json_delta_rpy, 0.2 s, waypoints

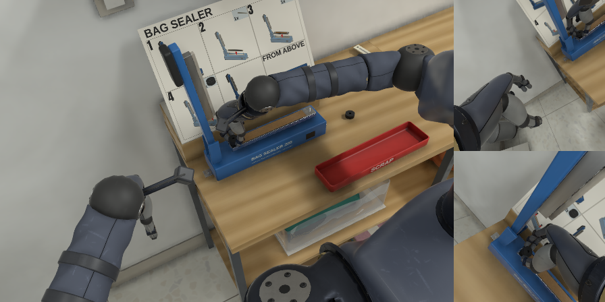R 579 96 89, 0 -1 -100, 95 31 0, 20, tips 16 30 123, 23 65 125, 6 65 125, -10 40 63, -21 39 57. L 395 358 185, 0 0 -100, -100 0 0, 70, tips 15 -4 125, 24 -89 126, 6 -89 125, -10 -40 66, -22 -39 60. Base. Camera -74 310 810, 64 -19 -74, -41 -90 -12

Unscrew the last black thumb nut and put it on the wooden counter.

{"right": {"position": {"x": 0.2, "y": 0.1, "z": -0.2}, "rotation": {"roll": 0.0, "pitch": 0.0, "yaw": 24.0}, "grip": 0.05, "thumb": {"thumb_x": 0.0, "thumb_y": 3.0, "thumb_z": -1.0}, "index": {"index_x": 0.0, "index_y": -2.0, "index_z": -1.0}, "middle": {"middle_x": 0.0, "middle_y": -1.0, "middle_z": -1.0}, "ring": {"ring_x": 0.1, "ring_y": 0.0, "ring_z": -1.7}, "little": {"little_x": 1.0, "little_y": -0.1, "little_z": -0.7}}, "left": {"position": {"x": 0.2, "y": 0.2, "z": 0.0}, "thumb": {"thumb_x": 0.1, "thumb_y": 0.3, "thumb_z": 0.0}, "index": {"index_x": 0.0, "index_y": -0.2, "index_z": 0.0}, "middle": {"middle_x": 0.0, "middle_y": -0.2, "middle_z": 0.0}, "ring": {"ring_x": 0.0, "ring_y": -0.1, "ring_z": 0.6}, "little": {"little_x": 0.5, "little_y": -0.2, "little_z": -0.2}}, "base": {"forward": -0.1, "left": 0.0, "turn_left": 0.0}}
